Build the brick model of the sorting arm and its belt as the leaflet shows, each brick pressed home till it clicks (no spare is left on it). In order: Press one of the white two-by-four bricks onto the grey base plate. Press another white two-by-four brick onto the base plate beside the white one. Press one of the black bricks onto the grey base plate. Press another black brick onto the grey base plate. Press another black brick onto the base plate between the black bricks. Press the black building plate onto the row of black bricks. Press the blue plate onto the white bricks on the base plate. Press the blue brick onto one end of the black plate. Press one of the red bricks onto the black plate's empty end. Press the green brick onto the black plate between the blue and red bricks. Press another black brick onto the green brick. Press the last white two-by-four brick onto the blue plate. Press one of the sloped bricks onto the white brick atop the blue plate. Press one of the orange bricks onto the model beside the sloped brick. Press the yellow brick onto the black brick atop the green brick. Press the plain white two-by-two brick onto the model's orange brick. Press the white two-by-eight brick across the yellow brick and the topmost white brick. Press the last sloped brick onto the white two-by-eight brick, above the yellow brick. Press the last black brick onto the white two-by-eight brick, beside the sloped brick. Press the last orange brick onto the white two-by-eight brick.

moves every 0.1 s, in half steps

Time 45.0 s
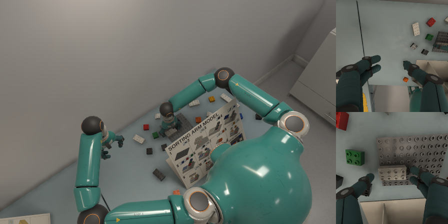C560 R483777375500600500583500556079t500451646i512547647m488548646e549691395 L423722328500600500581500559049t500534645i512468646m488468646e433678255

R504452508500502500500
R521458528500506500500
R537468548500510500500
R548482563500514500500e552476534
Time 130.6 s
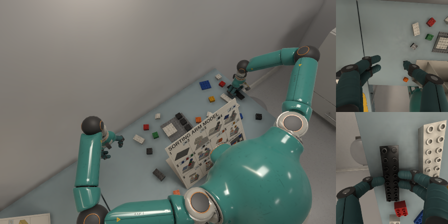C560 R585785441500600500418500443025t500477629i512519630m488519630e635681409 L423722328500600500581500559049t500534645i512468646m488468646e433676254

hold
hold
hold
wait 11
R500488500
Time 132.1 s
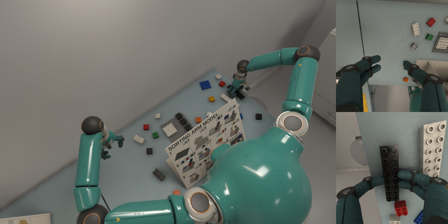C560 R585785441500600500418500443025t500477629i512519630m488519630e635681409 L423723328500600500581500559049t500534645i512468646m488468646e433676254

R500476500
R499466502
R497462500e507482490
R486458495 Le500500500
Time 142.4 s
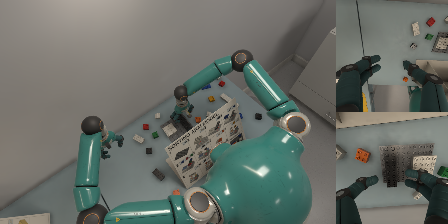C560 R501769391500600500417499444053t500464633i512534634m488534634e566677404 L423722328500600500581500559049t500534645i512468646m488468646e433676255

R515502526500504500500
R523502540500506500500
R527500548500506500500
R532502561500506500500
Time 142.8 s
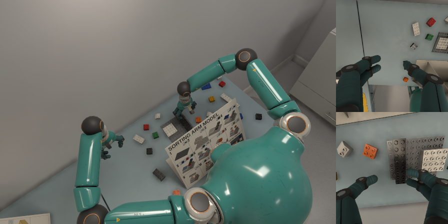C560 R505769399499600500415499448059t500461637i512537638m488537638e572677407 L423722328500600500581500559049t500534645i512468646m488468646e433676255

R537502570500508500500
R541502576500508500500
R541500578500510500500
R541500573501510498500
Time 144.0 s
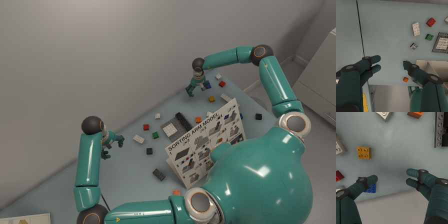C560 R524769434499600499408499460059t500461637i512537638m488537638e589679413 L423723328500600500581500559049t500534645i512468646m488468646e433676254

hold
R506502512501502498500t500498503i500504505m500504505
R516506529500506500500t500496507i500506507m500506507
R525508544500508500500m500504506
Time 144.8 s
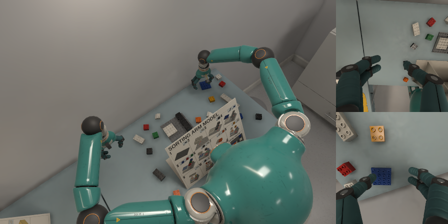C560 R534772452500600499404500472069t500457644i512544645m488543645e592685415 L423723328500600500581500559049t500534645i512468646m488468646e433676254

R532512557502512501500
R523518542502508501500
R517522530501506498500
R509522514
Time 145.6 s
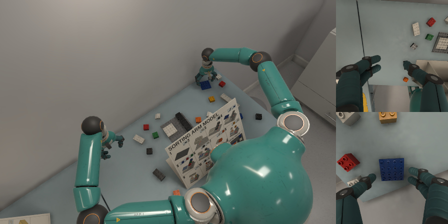C560 R539778460500600500403500477070t500456644i512543645m488543645e592691415 L423722328500600500581500559049t500534645i512468646m488468646e433676254

hold
hold
R500508500
R498518499
R500522497
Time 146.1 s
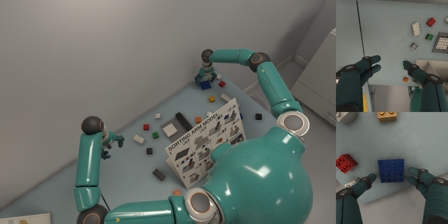C560 R539780460500600500403500477070t500456644i512543645m488543645e591693415 L423723328500600500581500559049t500534645i512468646m488468646e433676254

R501520498
R501518498
R500516500
R500512500
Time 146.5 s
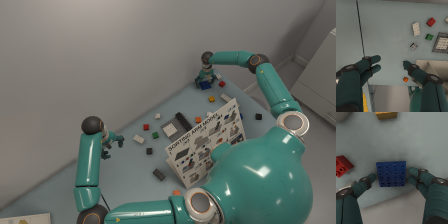C560 R539784460500600500403500477070t500456644i512543645m488543645e591695415 L423723328500600500581500559049t500534645i512468646m488468646e433676254

R498508499
R498506499
R501506498t500501499i500498499m500499499
R503508500t500504500i500497500m500498500
R503508500t500506500i500495500m500496500
R503510500t500505500i500495500m500496500
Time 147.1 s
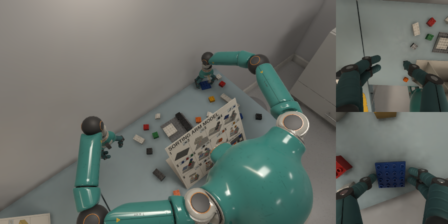C560 R539785460499600500403499477066t500458643i512542645m488542645e591696415 L423723328500600500581500559049t500534645i512468646m488468646e433676254

hold
R503512500
R503514500
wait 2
R503516500
R503518500
hold
R503520500
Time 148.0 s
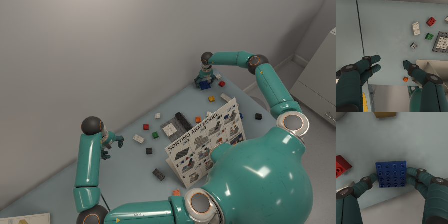C560 R539785460499600500403500477063t500459643i512539644m488539644e590696415 L423723327500600500581500559049t500534645i512468646m488468646e433676254

Rt500503499i500498499m500498499
R506522499
R506522499
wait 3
Rt500504499i500497500
hold
hold
Rt500508499i500494500m500495500
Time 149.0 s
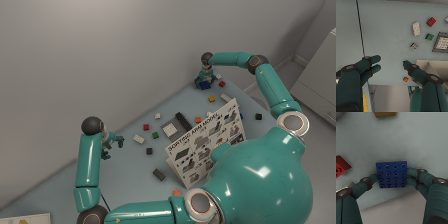C560 R539785460499600500403499477061t500461641i512539642m488539643e590696415 L423723327500600500581500559049t500534645i512468646m488468646e433676254

R504518498t500513498i500490499m500490499
Rt500509499i500493499m500493499
R504516498t500503500i500497500m500496500
Rt500501500i500499500m500499500
R506516499
hold
R506518499
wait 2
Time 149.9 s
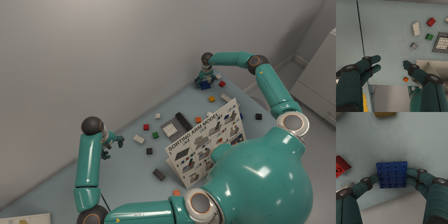C560 R539785460499600500403499477058t500463640i512538642m488538642e590696415 L423722327500600500581500559049t500534645i512468646m488468646e433676254

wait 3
R504516498t500500501
hold
R504514498
R504512498
hold
R506510499t500501499i500498499m500498499
hold
R504508501
Rm500497500
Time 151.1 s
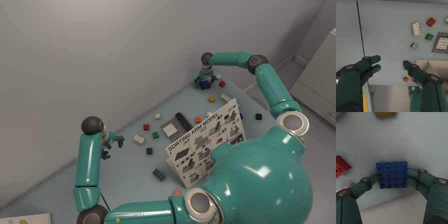C560 R539786460500600500403500477059t500463640i512538641m488538641e590696415 L423722328500600500581500559049t500534645i512468646m488468646e433676254

R503506500i500497500m500497500
hold
hold
R503504500t500502499
hold
hold
R501504498
hold
hold
Ri500498499m500498499
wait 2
R501502498
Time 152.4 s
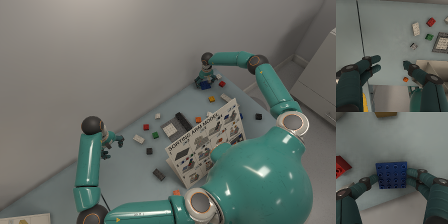C560 R539786460500600500403500477058t500462639i512538640m488538640e590696415 L423722328500600500581500559049t500534645i512468646m488468646e433676254

R501500498
hold
R500498500t500503499
R500496500
R500496500i500498499m500498499
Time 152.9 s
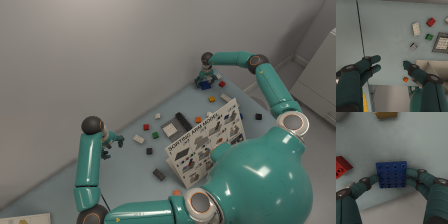C560 R539785460500600500403500477056t500464638i512537640m488537640e591696415 L423722328500600500581500559049t500534645i512468646m488468646e433676254

R500496500i500498499m500498499
R499494502
R500494500t500497499i500500496m500500496
R500494500t500500493i500498493m500498493
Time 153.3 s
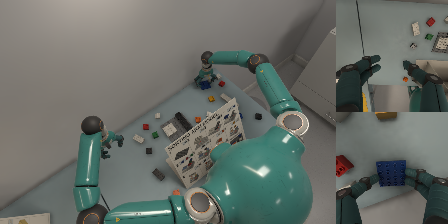C560 R539784460500600500403500477053t500465638i512535639m488535639e591695415 L423722328500600500581500559049t500534645i512468646m488468646e433676254

R500494500
Rt500502494i500497494m500497494
Rt500502497i500496497m500496497
Ri500496498m500496498
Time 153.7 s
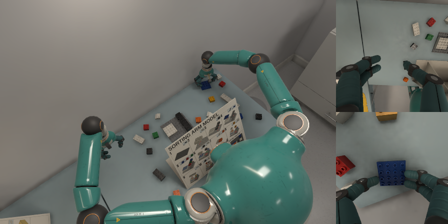C560 R539783460500600500403500477048t500466630i512531631m488531631e591694415 L423722328500600500581500559049t500534645i512468646m488468646e433676254

Rt500502499i500495499m500496499
Rt500503500i500495500m500495500
Rt500503500i500495500m500495500
Rt500503500i500495500m500495500
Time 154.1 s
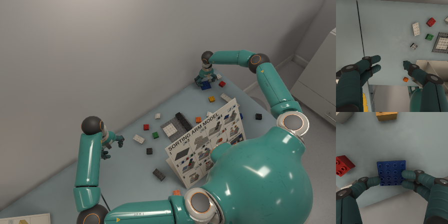C560 R539783460500600500403500477040t500469630i512526630m488526631e591694415 L423722328500600500581500559049t500534645i512468646m488468646e433676254

Rt500506500i500495500m500495500
Ri500495500m500495500
Rt500505500i500495500m500495500
Rt500504500i500495500m500495500
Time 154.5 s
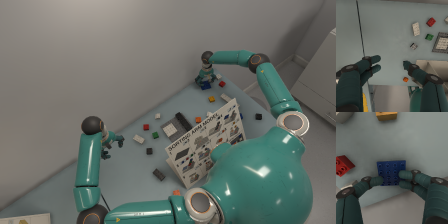C560 R539783460500600500403500477029t500475630i512520630m488521630e591694415 L423722328500600500581500559049t500534645i512468646m488468646e433676254

Rt500504500i500495500m500495500
Rt500504500i500495500m500495500
Rt500504500i500495500m500495500
Rt500504500i500495500m500495500
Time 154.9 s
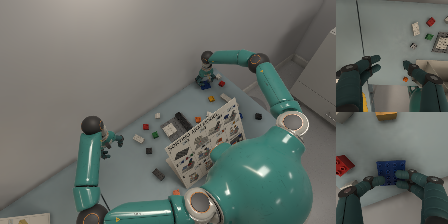C560 R539783460500600500403500477018t500479630i512514630m488515630e591694415 L423722328500600500581500559049t500534645i512468646m488468646e433676254

Rt500505500i500495500m500495500
Rt500505500i500495500m500495500
Rt500505499i500495500m500495500
Rt500505499i500495500m500495500
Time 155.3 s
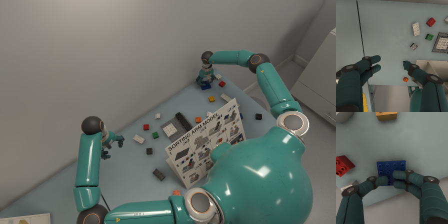C560 R539783460500600500403500477007t500485630i512509630m488509631e591694415 L423723328500600500581500559049t500534645i512468646m488468646e433676254

Rt500505500i500495500m500495500
Rt500504500m500496500
Rt500498500i500507500m500506500
R500500500500494500500t500489500i500517500m500516500
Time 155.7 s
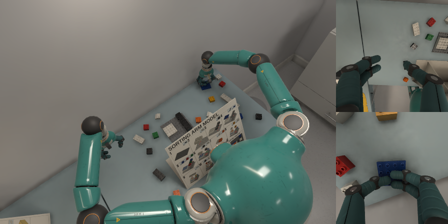C560 R539783460500600500403500477000t500489630i512505631m488505631e591694415 L423723328500600500581500559049t500534645i512468646m488468646e433676254

R500500500500488500500t500481501i500522500m500518500
R501502498500482500500t500483501i500518500m500518500
R500502497500476500500i500512500m500512500
R498502499500468500500m500508500
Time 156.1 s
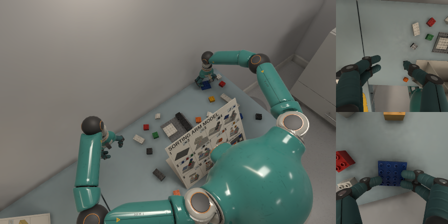C560 R539783460500600500406500467036t500472630i512526631m488524631e591695415 L423723328500600500581500559049t500534645i512468646m488468646e433676254

R498502499500464500500
R500504497500464500500
R500504497500464500500t500501499
R500504497500462500500
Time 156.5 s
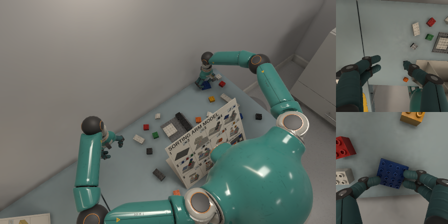C560 R539784459500600500420500441044t500469630i512530631m488530631e592696416 L423723328500600500581500559049t500534645i512468646m488468646e433676254

R498504499500464500500
R498502499500468500500
R497500498500472500500
R498500499500476500500
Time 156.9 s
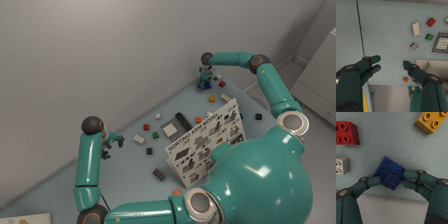C560 R538784459500600500437500423043t500470629i512530631m488530631e592696416 L423723328500600500581500559049t500534645i512468646m488468646e433676254

R501502498500480500500
R501502498500486500500
R500500500500490500500
R500500500
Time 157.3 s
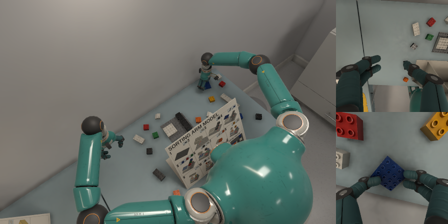C560 R539784459500600500446500416043t500470629i512530631m488530631e592697416 L423723328500600500581500559049t500534645i512468646m488468646e433676254

R500502500500498500500
hold
hold
R501500498
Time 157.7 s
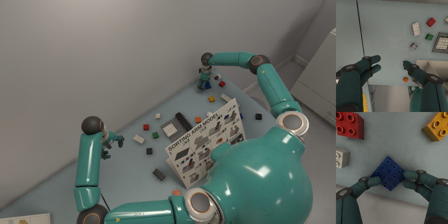C560 R539785459500600500447500415043t500470629i512530631m488530631e592697416 L423723328500600500581500559049t500534645i512468646m488468646e433676254

hold
R500500500
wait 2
R500502500
R500506500
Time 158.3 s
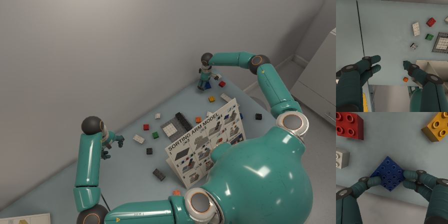C560 R539785459500600500447500415043t500470629i512530631m488530631e592697416 L423723328500600500581500559049t500534645i512468646m488468646e433676254

R499508502
R499508502
R500508500
hold
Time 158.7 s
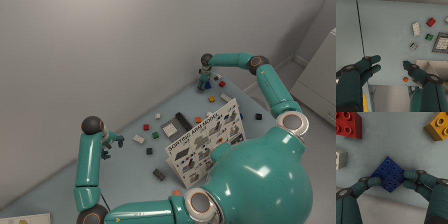C560 R538786459500600500447500415043t500470629i512530631m488530631e592698416 L423722328500600500581500559049t500534645i512468646m488468646e433676254

hold
R500504500t500499501
hold
Rt500503501i500497500m500497500
Rt500505501i500495500m500495500
Ri500495500m500495500
Rt500499500i500495500m500495500
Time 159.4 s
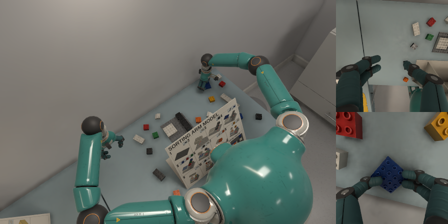C560 R539786459500600501447501415037t500473630i512527631m488527631e592698416 L423723328500600500581500559049t500534645i512468646m488468646e433676254

Rt500499500i500499500m500499500
Rt500502499i500498499m500498499
Rt500503499
Rt500504499i500498499m500498499
Rm500497499
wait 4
R500502500
R502500501
hold
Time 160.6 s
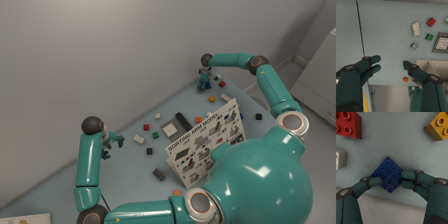C560 R538786459500600500447500415037t500472629i512526630m488526630e592698416 L423723328500600500581500559049t500534645i512468646m488468646e433676254

hold
R500498500
R500496500
R500494500
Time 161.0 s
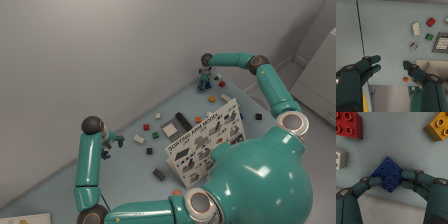C560 R539786459500600500447500415036t500472630i512526630m488526631e592698416 L423722328500600500581500559049t500534645i512468646m488468646e433676254

R500494500
R500494500
R500494500
R500494500
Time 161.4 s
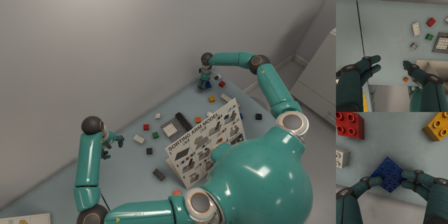C560 R539785459500600500447500415036t500472630i512526630m488526631e592697416 L423722328500600500581500559049t500534645i512468646m488468646e433676254

R498496499
R500496500
R500498500
hold
hold
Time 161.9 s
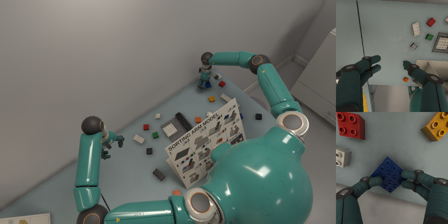C560 R539784459500600500447500415036t500472630i512526630m488526631e592696416 L423722328500600500581500559049t500534645i512468646m488468646e433676254

R500488500
R500474500
R498460499
R496456492500498500500e504466498
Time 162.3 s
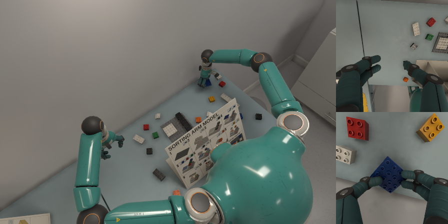C560 R538778458500600500447500415036t500472630i512526630m488526631e593693416 L423722328500600500581500559049t500534645i512468646m488468646e433676254

R483462472500496500500
R468476453498494499500
R457492440498492499500
R453498435500492500500
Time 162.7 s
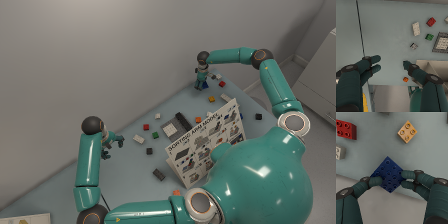C560 R531773448500600500452500412036t500472630i512526630m488526631e592687415 L423723328500600500581500559049t500534645i512468646m488468646e433675254

R453500435500492500500
R455500436499492502500
R455500436499492502500
R456502435500492500500
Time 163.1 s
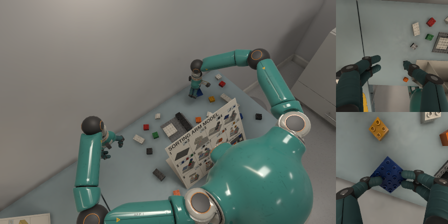C560 R521773434500600500457500410036t500472630i512526630m488526631e588685414 L423722328500600500581500559049t500534645i512468646m488468646e433675254

R455502434500492500500
R453500432498492499500
R455500434498492499500
R456500435500492500500
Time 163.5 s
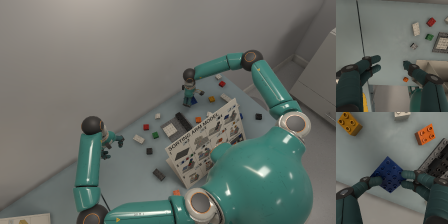C560 R512774420500600500462500407036t500472630i512526630m488526631e580684412 L423723328500600500581500559049t500534645i512468646m488468646e433675254

R453498435499492502500
R451498436499492502500e453492480
R451498436500492500500
R452498437500492500500
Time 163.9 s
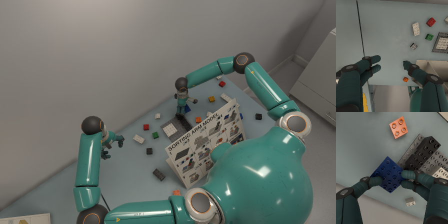C560 R501773405500600500468500405036t500472630i512526630m488526631e570683407 L423722328500600500581500559049t500534645i512468646m488468646e433675254

R454500438500492500500
R455502436500492500500
R456500435500492500500
R456498435499492502500
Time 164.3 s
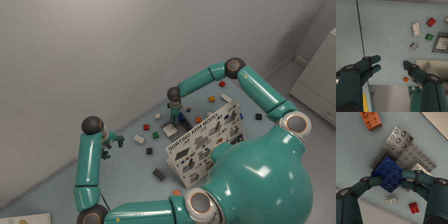C560 R491773392500600500474500403036t500472630i512526630m488526631e560684402 L423723328500600500581500559049t500534645i512468646m488468646e433675254

R460496440499492502500
R465500446500494500500
R468502453500494500500
R473506460
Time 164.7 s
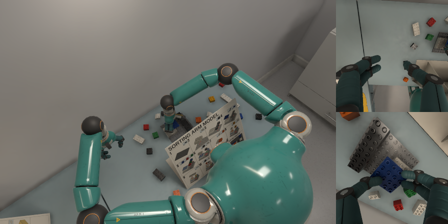C560 R484773380500600499479499402036t500472630i512526630m488526631e552685395 L423723328500600500581500559049t500534645i512468646m488468646e433675254

R480514470500496500500
R489522482
R496522492
R498516499
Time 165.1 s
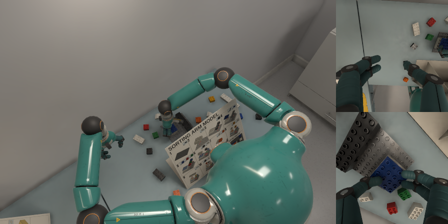C560 R481777377500600499480500402036t500472630i512526630m488526631e548688392 L423723328500600500581500559049t500534645i512468646m488468646e433675254

R500508500
R500506500
hold
hold
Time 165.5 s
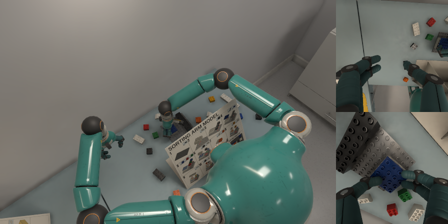C560 R481778377500600500480500402036t500472630i512526630m488526631e548689392 L423723328500600500581500559049t500534645i512468646m488468646e433675254

hold
R498500499
R498502499
R498504499
hold
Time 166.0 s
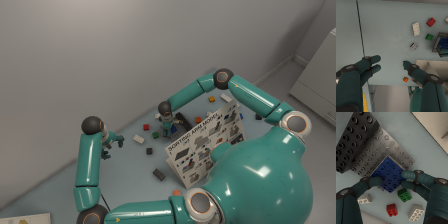C560 R481779377500600500480500402036t500472630i512526630m488526631e547690392 L423723328500600500581500559049t500534645i512468646m488468646e433675254

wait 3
R502502501500498500500
R502504501
hold
hold
R500504500
R500506500
